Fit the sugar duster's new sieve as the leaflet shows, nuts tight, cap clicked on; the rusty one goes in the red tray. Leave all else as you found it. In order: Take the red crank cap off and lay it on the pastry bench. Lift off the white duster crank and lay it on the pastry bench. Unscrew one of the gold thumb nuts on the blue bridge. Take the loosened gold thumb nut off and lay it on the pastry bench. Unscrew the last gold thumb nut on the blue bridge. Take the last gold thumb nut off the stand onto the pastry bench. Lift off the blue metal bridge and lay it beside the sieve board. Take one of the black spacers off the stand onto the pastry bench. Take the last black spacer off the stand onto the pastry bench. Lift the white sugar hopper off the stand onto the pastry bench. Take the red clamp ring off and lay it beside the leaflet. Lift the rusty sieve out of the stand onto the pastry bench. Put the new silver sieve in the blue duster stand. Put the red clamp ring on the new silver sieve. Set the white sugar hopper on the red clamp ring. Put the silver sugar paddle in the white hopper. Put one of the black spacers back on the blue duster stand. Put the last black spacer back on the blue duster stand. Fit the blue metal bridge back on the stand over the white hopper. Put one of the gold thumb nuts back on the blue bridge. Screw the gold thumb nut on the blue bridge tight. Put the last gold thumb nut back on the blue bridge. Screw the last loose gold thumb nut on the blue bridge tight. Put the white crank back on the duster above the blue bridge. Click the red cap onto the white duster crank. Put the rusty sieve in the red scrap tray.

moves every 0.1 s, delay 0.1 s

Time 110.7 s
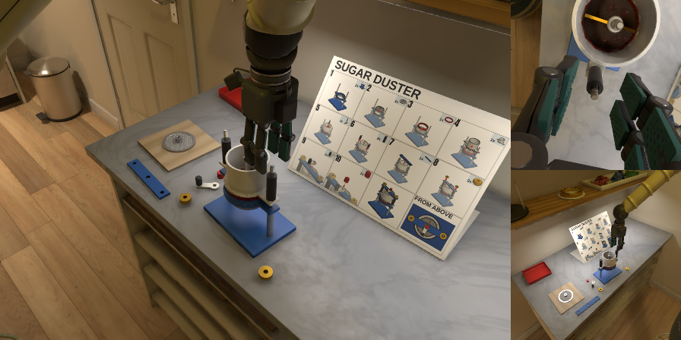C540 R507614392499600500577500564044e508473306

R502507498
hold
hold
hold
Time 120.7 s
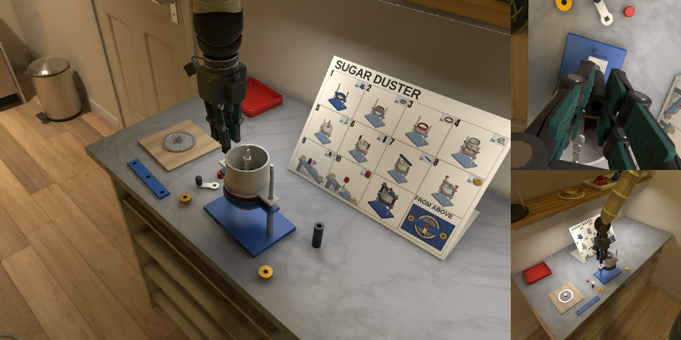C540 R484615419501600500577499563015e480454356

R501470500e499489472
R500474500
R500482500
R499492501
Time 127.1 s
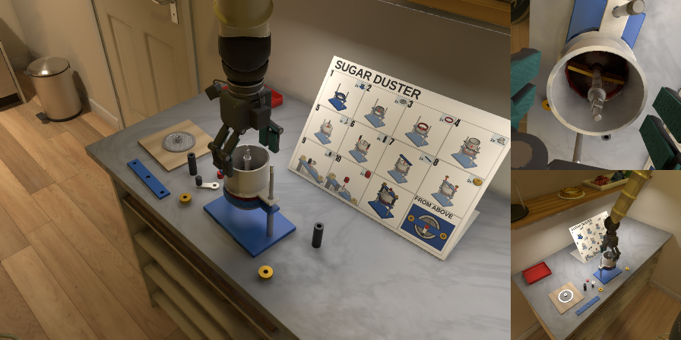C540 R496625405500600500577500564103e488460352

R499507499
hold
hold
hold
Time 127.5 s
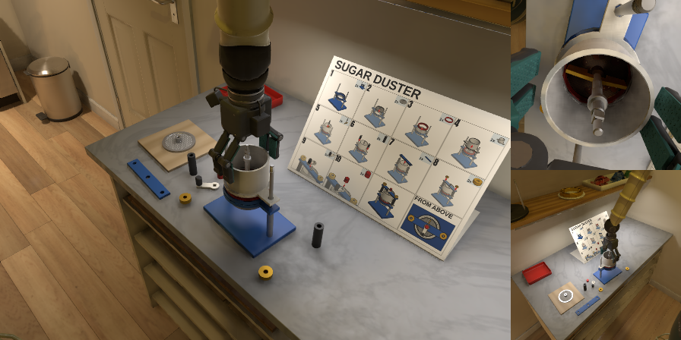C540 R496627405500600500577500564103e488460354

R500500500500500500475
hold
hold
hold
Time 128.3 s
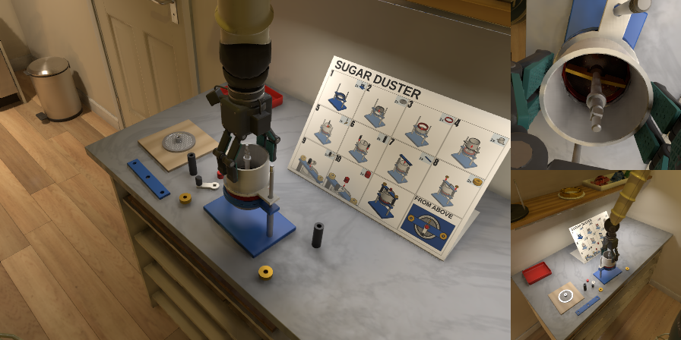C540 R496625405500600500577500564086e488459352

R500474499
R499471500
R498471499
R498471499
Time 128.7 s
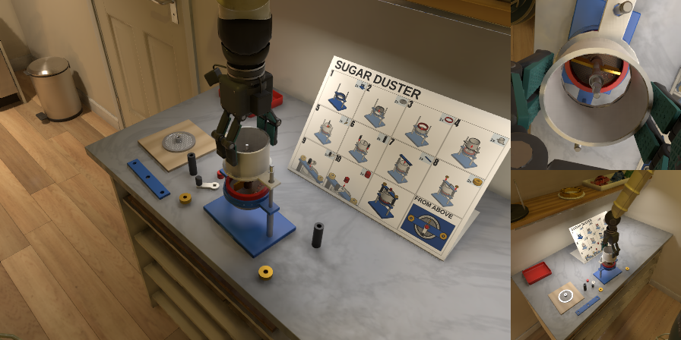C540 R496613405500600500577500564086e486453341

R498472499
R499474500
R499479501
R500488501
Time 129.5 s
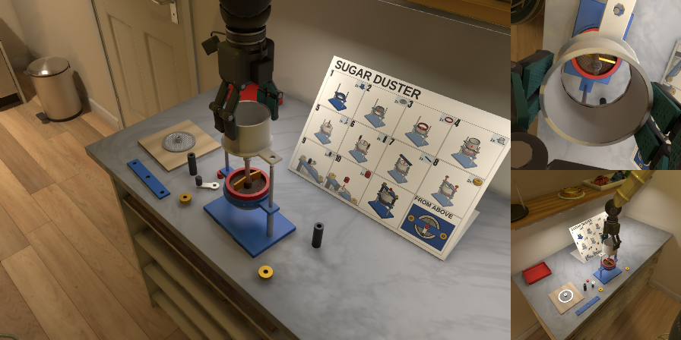C540 R496601405500600500577500564086e483449331

R505481494
R515484482
R525493469
R532497462e485489485
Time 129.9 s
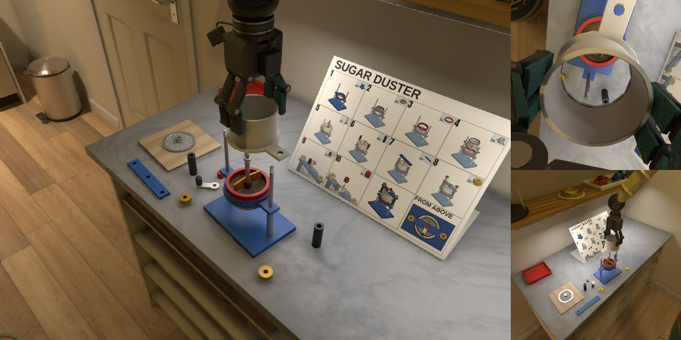C540 R500596399500600500577500564086e482448323

R535496459e466478508
R533492461e465478515
R530491462e473484513
R529494463e484492508
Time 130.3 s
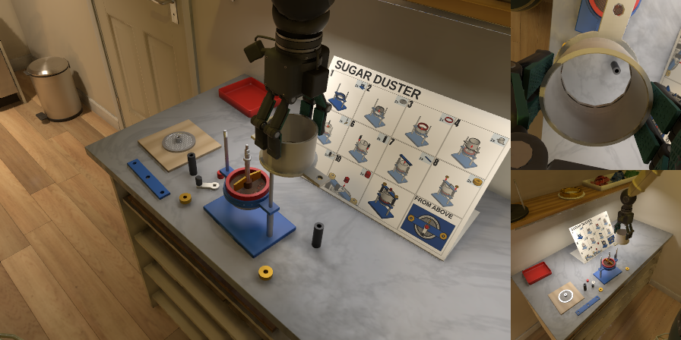C540 R517594380499600501577500564086e471441321

R529501467e495498507
R524518475e505505519
R515534486e516512526
R505545495e527520528
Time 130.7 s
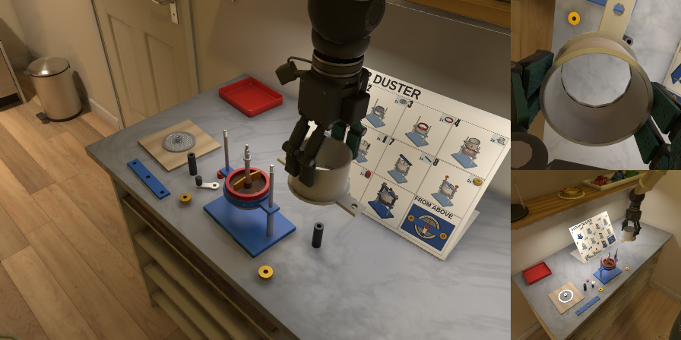C540 R526598368499600501577500564086e471441324

R501550499e532526529
R500552499
R502553498
R501554499
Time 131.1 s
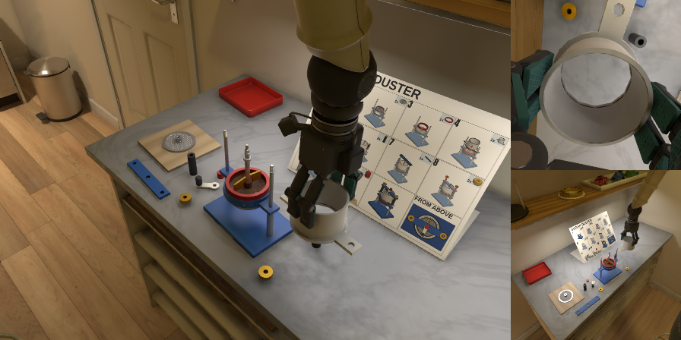C540 R528623367500600500577500564086e489455338

R500553500
R499552500
R498551500
R498542499
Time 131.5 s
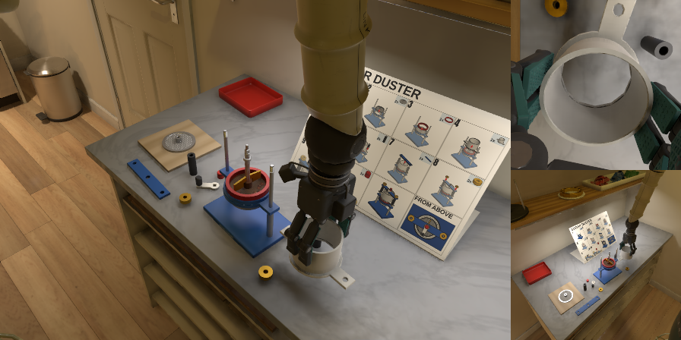C540 R528646367500600499577500564086e502472349

R498530500
R497519500
R497511501
R498505501
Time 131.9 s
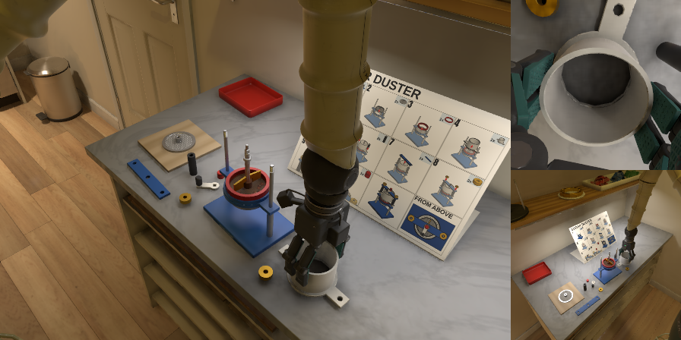C540 R528656367500600500577500564086e507481353

hold
hold
R499501500500501500517
hold
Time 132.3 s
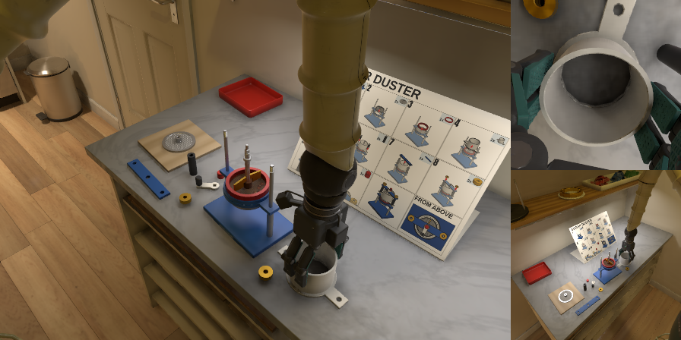C540 R527657367500600500577500564089e507481354

hold
hold
R500493499
R500483499
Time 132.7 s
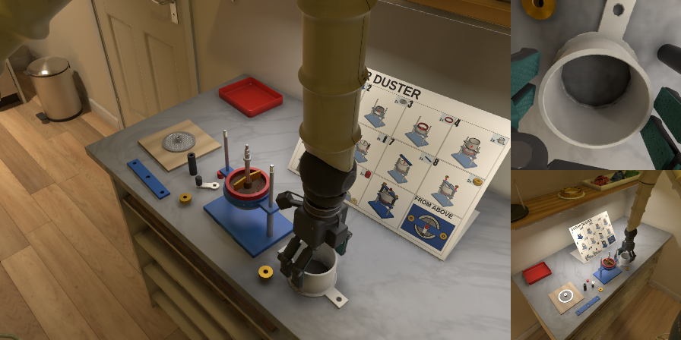C540 R527657367500600500577500564103e508481354

R497475502
R493470507
R486470515
R478473525
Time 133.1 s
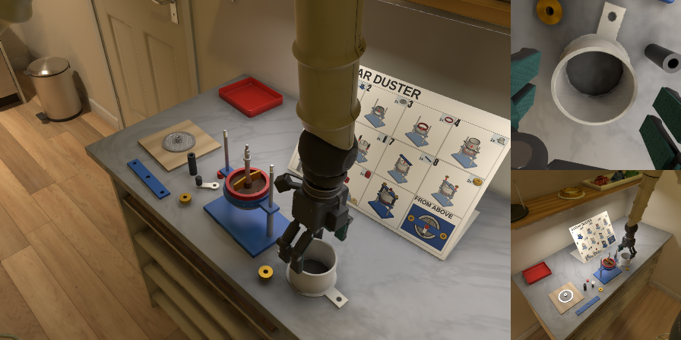C540 R525644370500600500577500564103e500470351

R472479533
R470484537
R470488537
R469490535e474491527
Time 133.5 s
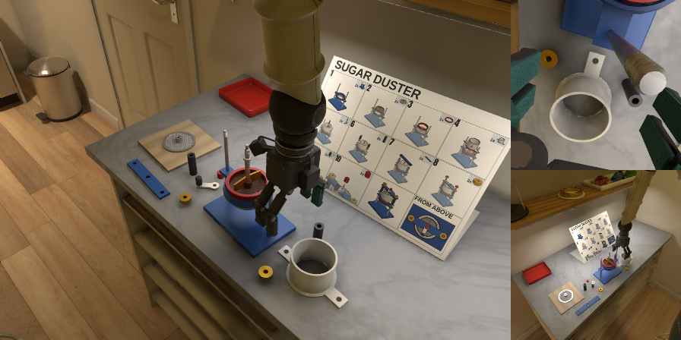C540 R514637384501600500577500564103e490465359

R469492535e474493527
R469494538
R469497538
R469499536
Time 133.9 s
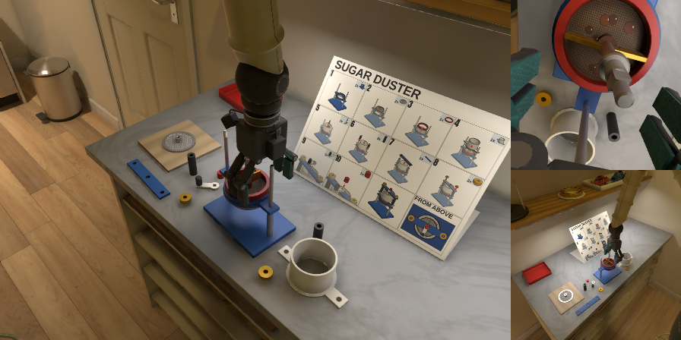C540 R500634402501600499577500564103e476462375

R473502531
R480505521
R488506512
hold
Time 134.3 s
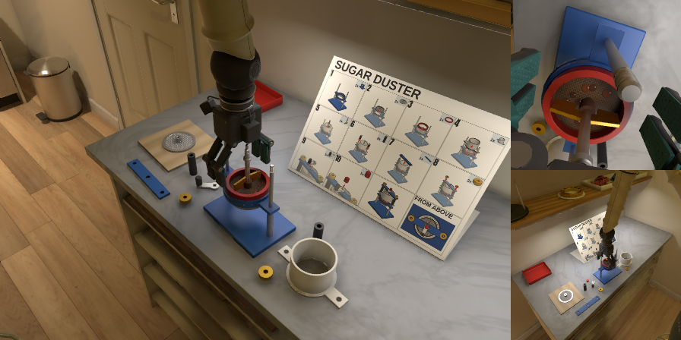C540 R491636411501600499577500564103e470463383

hold
hold
hold
hold
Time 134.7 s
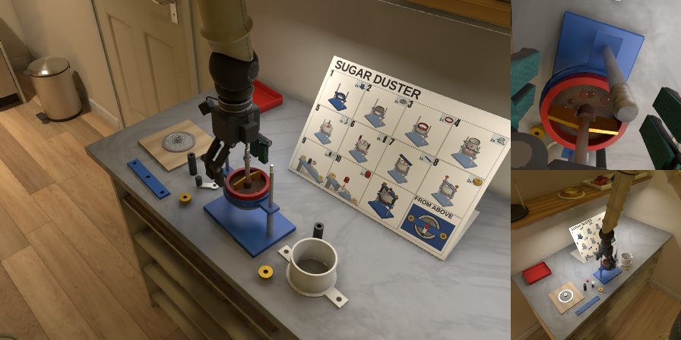C540 R491636412500600500577500564103e470463384

hold
hold
hold
R500507500
R500513500
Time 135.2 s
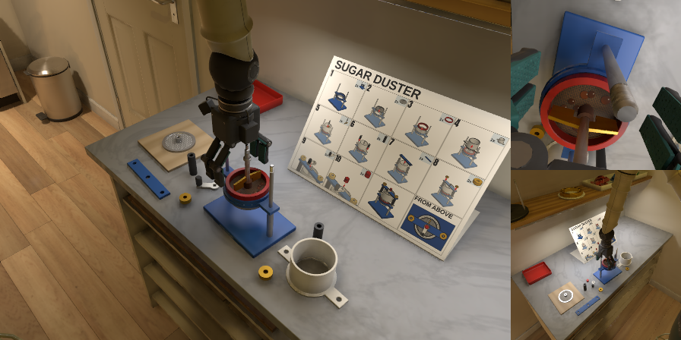C540 R491636412500600500577500564103e470463383

R500510500
hold
R499499499
hold
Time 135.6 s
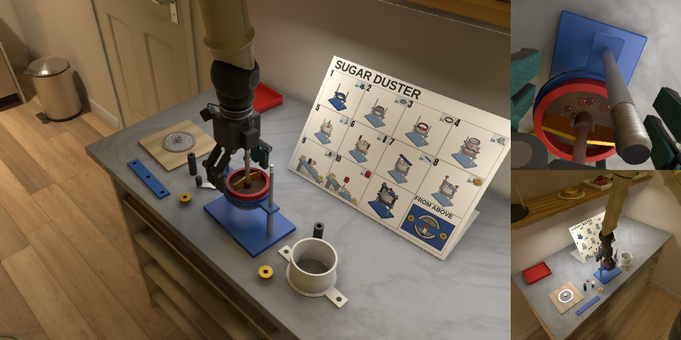C540 R491640412500600500577500564103e472466386

hold
hold
R500500500500500500483
hold
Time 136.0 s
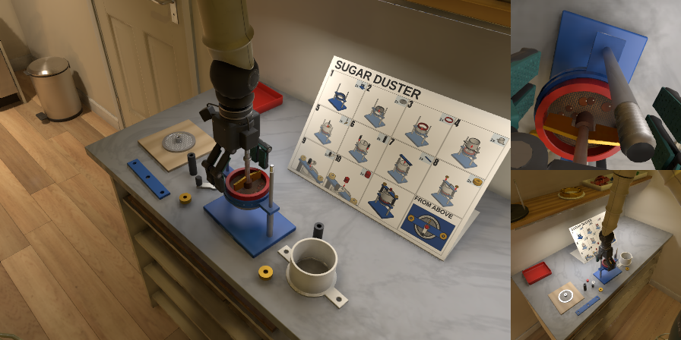C540 R491640412500600500577500564102e472466386

hold
hold
R500496500
R499490500500500500497
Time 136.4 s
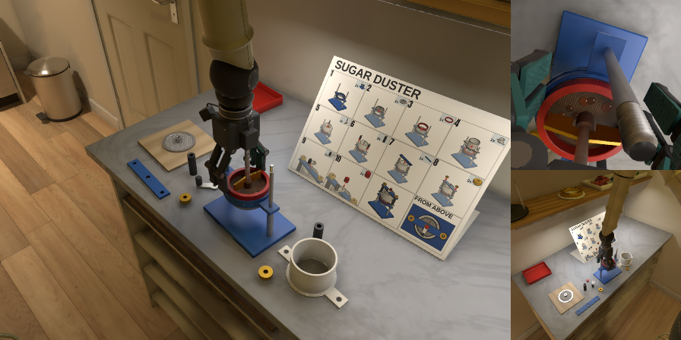C540 R491640412500600500577500564088e472466386

R499481500
R499473500
R499469499
R499468499
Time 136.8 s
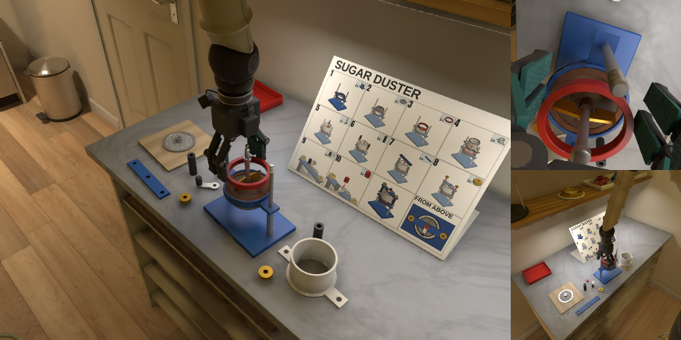C540 R491629412500600500577500564088e467458378

R499468499
R500469499e484479480
R500471500e485482482
R500475500e488485484
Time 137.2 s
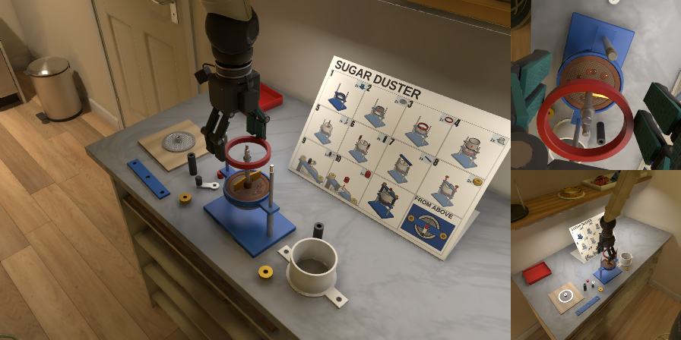C540 R490616411500600500577500564088e461449369

R500483500
hold
hold
hold
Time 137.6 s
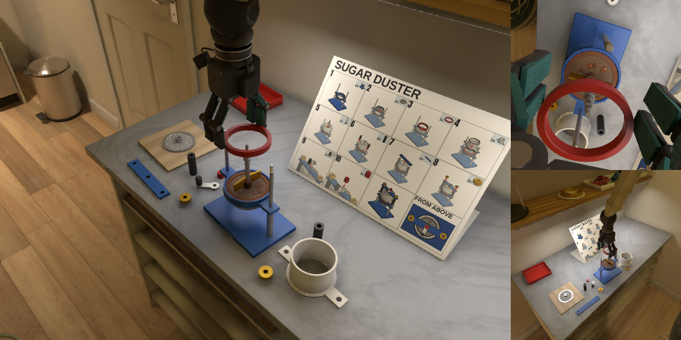C540 R491611411500600500577500564088e459446367

hold
R510494498500504500500
R524490497500509500500
R539493496500515500500
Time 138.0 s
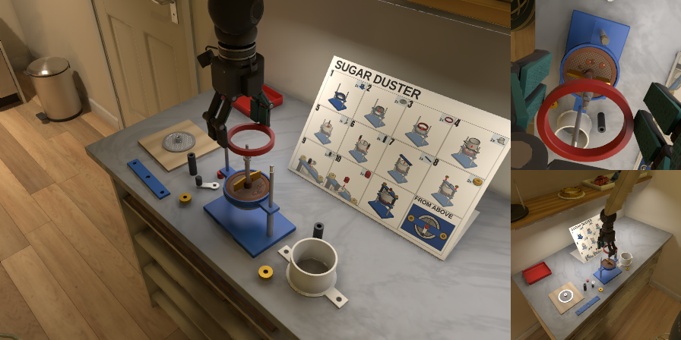C540 R495609411500600500581500559088e460446365

R548499494500520500500
R551504495500523500500
R551508495500524499500
R547513495500524499500
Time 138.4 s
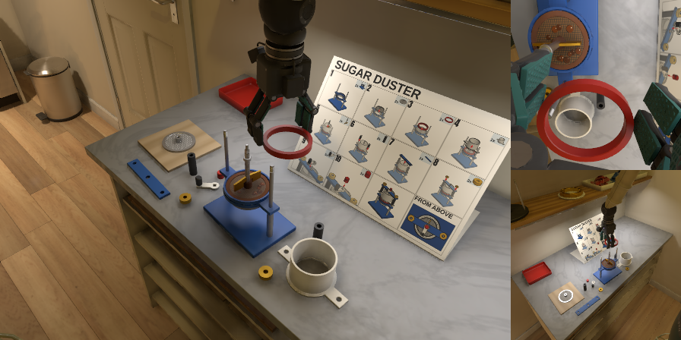C540 R514610408499600500594501533088e467449364

R542517496500524499500e518521517
R539522496500524499500e518524520
R538525496500524499500e520526520
R535529497500524499500
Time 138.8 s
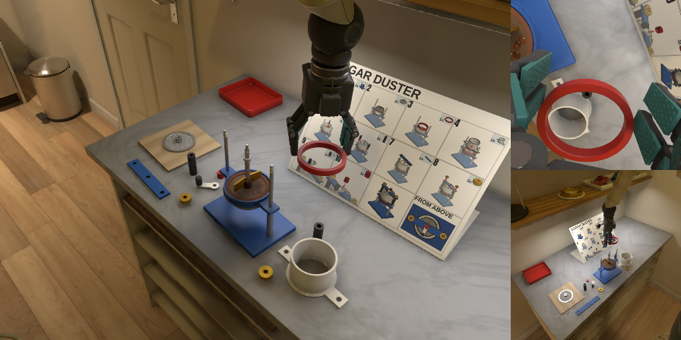C540 R535620406500600500600500493088e478461372

R532533497500524499500
R528537498500524499500
R524540498500524499500
R520544498500524499500
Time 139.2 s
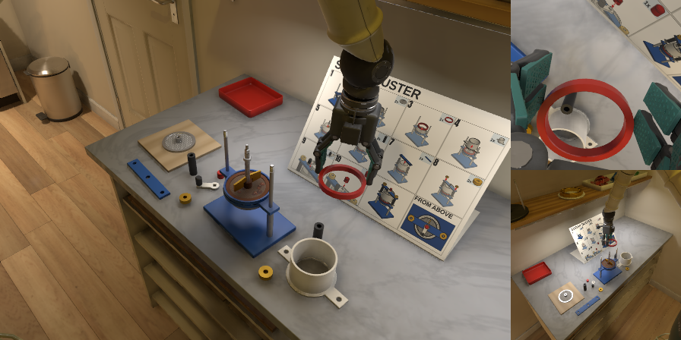C540 R548635405500600500591500457088e488476381

R516547497501524499500
R511549498501522500500
R507548500500520500500
R503540501500516499500
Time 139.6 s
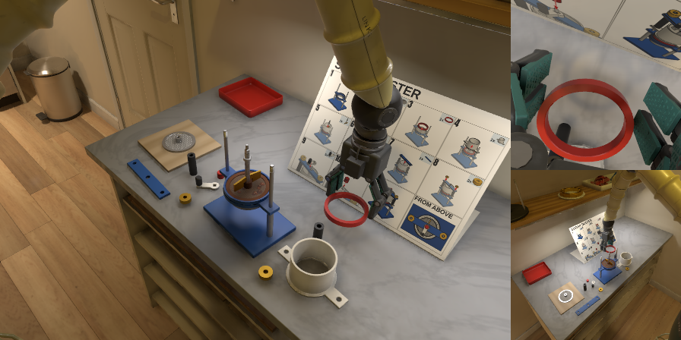C540 R554656404499600500571500430088e497494388

R500529501501510499500e507524510
R498518500501505499500e505516505
R499511499
R499505499
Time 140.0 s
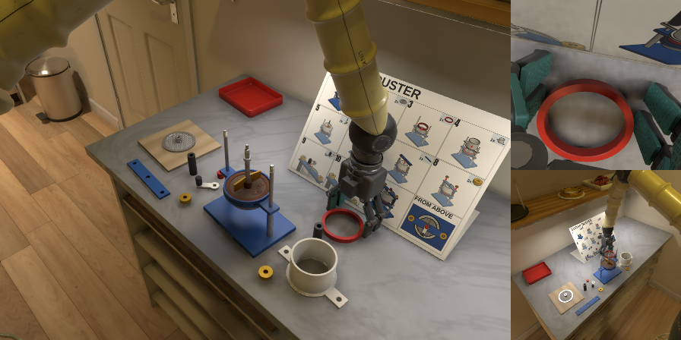C540 R554666404500600500564500423088e499502390

hold
R499501500
hold
R499501500500500500515
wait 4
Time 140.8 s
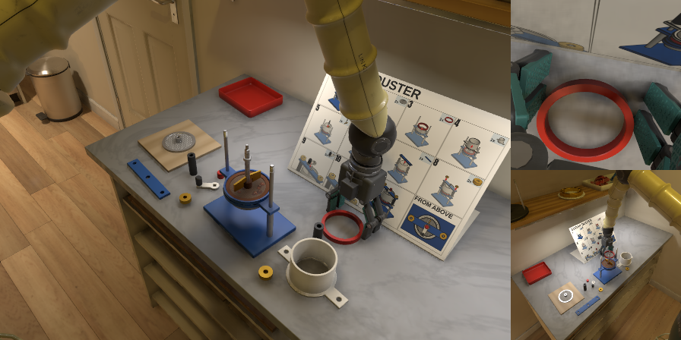C540 R554666404500600500564500423088e499502390

hold
hold
hold
R499497500
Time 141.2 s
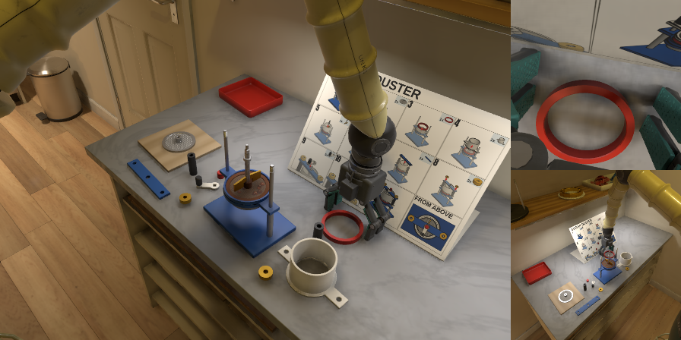C540 R554667404500600500564500423103e499503390

R498488500
R495477500
R486468500
R475463499
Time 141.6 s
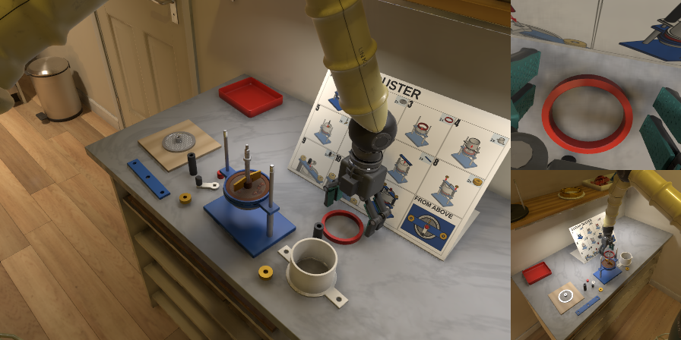C540 R554662404500600500564500423103e498498390

R469462500
R466463501
R464464501
R463464501
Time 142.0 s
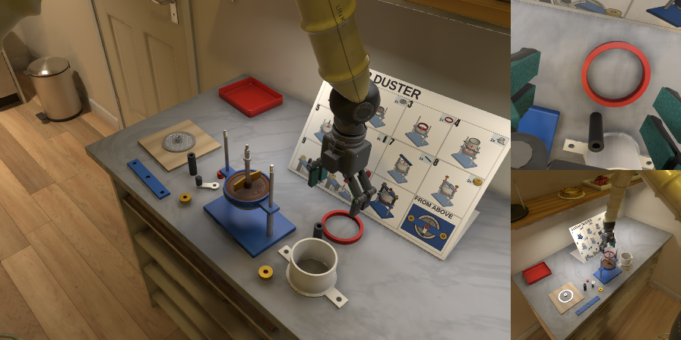C540 R540644404501600501564500423103e483478388

R463464501
R462465501e461468500
R462466500e459470499
R462467500
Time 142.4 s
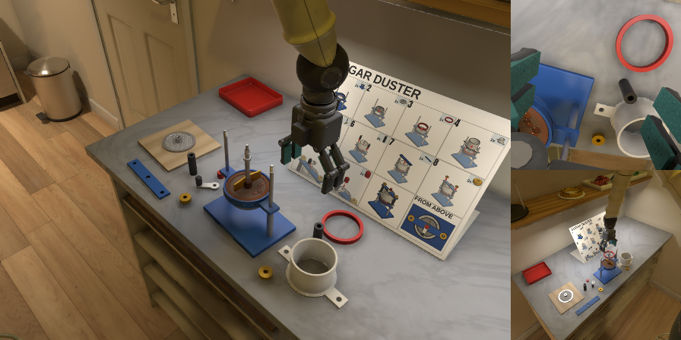C540 R524629405501600501564500423103e467464387

R462468500
R461469500
R461471500499499501500
R463474499
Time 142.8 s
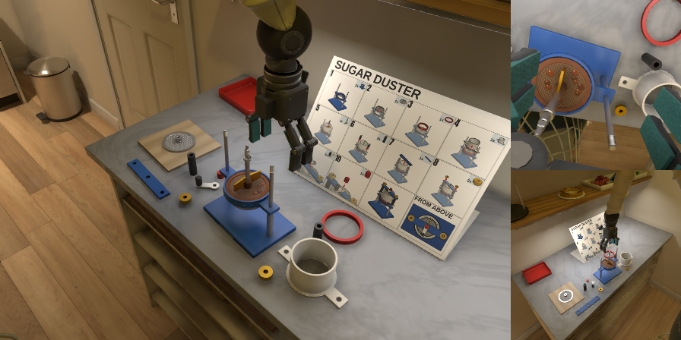C540 R507615405501600500564500423103e448452383

R471482500
R480491500
R490497500500500501500
hold
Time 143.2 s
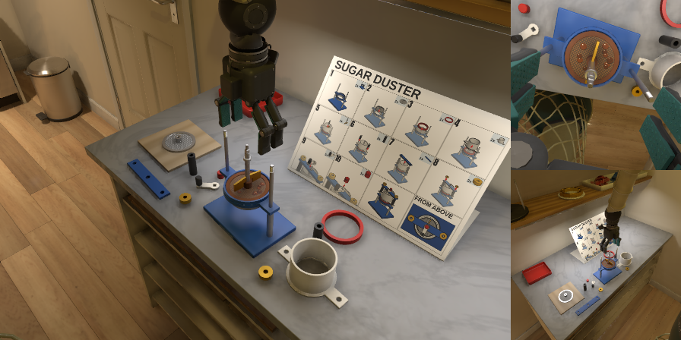C540 R496609405501600500564499423103e440448382

hold
hold
R499510501500500500460
R499522501500500500460
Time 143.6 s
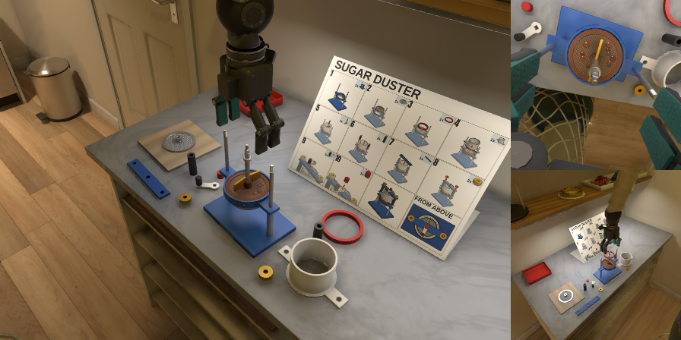C540 R496609405500600500564500423103e441448382

R500528501500500500460
R500529501500500500460
R499528501500500500482
R499528500
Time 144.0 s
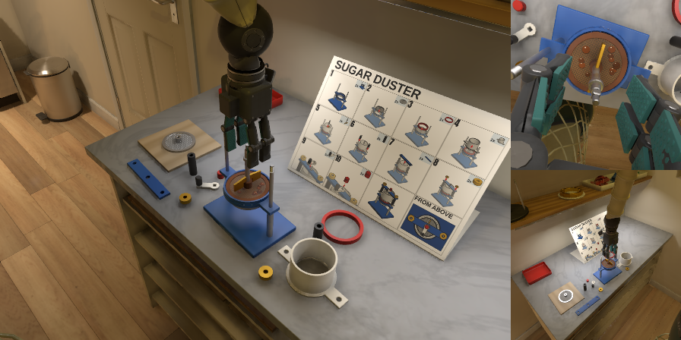C540 R496620405500600500564500423048e448453385

R500528499
R501528499
R501523500
R500516500
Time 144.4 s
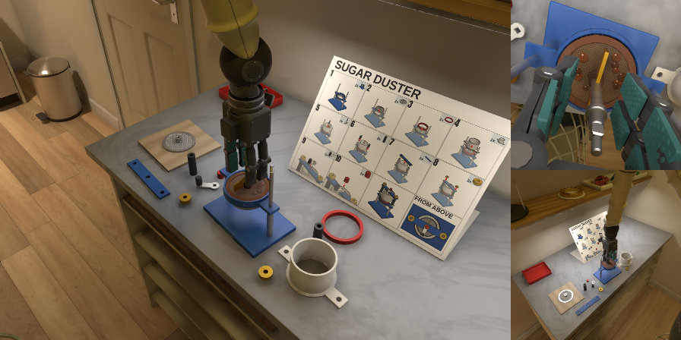C540 R496632405500600500564500423044e459461389

R499507500
R498502499
hold
hold
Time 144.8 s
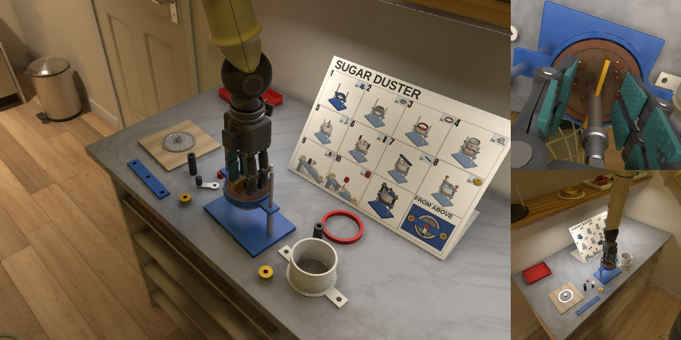C540 R496637405500600500564500423044e463464390

R500500500500500500463
hold
R500499500
hold
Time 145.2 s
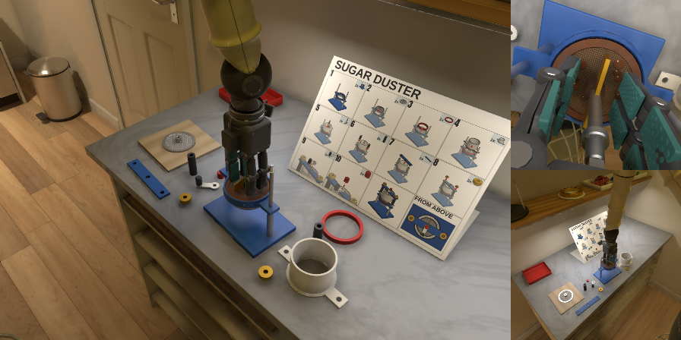C540 R496637405500600500564500423032e463464390

hold
hold
hold
R499495500e494497500
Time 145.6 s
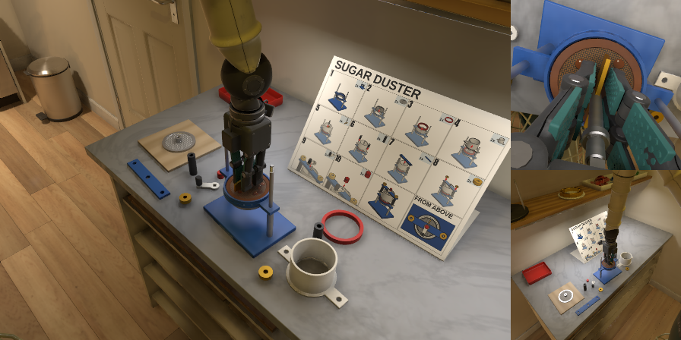C540 R496637405500600500564500423013e463464390

R499490500e490493499
R499487500e489491497
R499486500e490491497
R499491500e493494498
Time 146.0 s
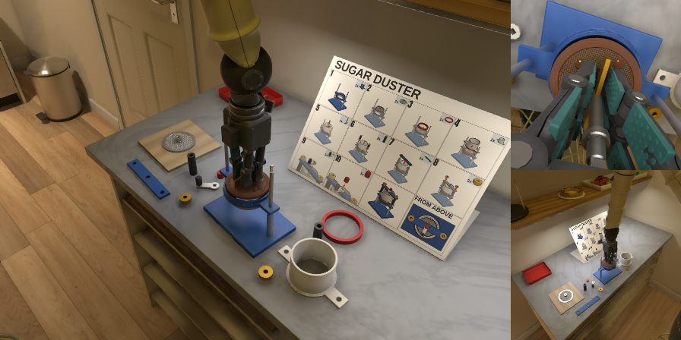C540 R496633405500600500564500423013e459461389

Re497498500
hold
hold
R501485500500501500500
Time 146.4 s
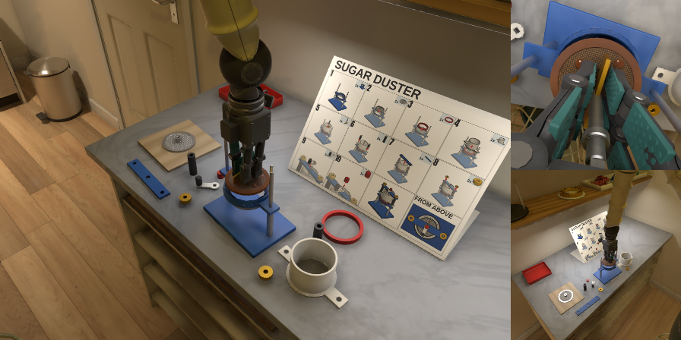C540 R496631405500600500564500423013e458460389

R502470499500502500500
R503456497500504500500
R505449495500505499500e459473484
R512447491500506500500e461475483
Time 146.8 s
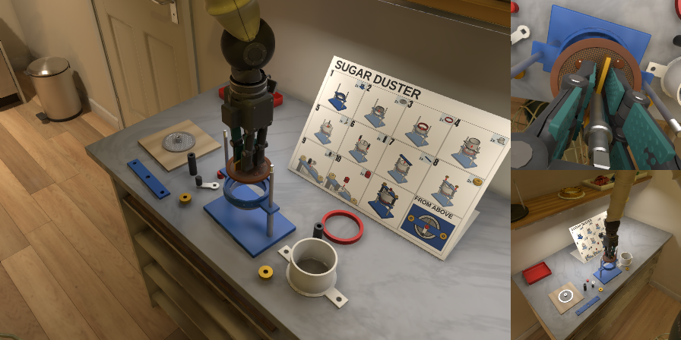C540 R497617404500600500561500421013e445450383

R519452487500506500500
R528463481499506500500
R536477476499506500500
R541494473500507500500
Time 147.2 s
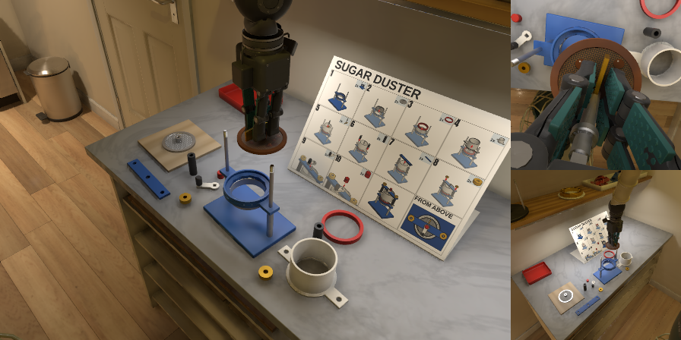C540 R506599397500600500553500415013e439444376

R543508471500507500500
R542520473499507500500
R539527475499507499500e544520502
R536532477500507499500e545523501
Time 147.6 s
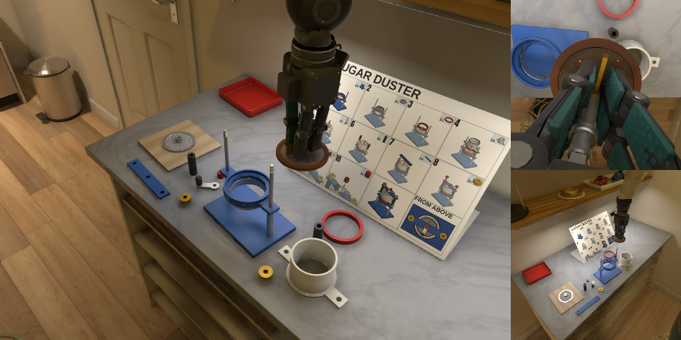C540 R522602386499600500545501411013e453447373

R534534478500507499500e547524498
R532536478500507499500e546526497
R530538479500507499500
R526541480500507499500
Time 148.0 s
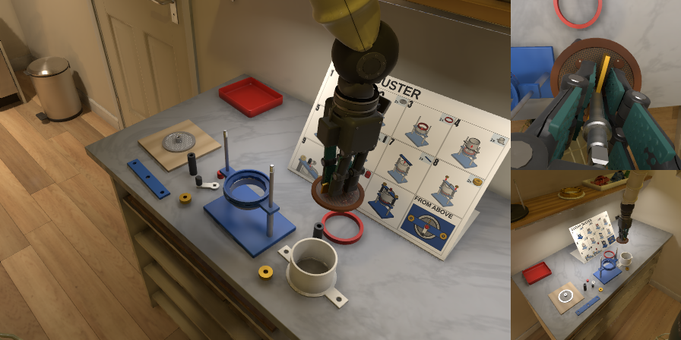C540 R537617377499600500536500407013e473458373

R523542481500507499500
R522543482500507499500
R520544484500506499500
R518548486500505499500
